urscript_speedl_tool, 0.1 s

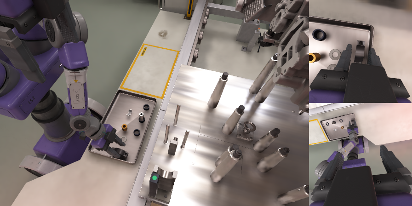R -166 228 265, 0 100 0, -29 0 -96, 94. L -134 802 331, 53 83 -18, -32 0 -95, 42. Camera 852, 2 81 58, 100 -2 0

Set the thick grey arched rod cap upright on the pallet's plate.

speedl(in_tool([0.000, 0.000, 0.000, 0.00, 0.00, 0.00]), a=5) # right
rq_move(0) # right
speedl(in_tool([-0.004, 0.002, 0.014, 0.00, 0.00, 0.00]), a=5) # left
rq_move(216) # left
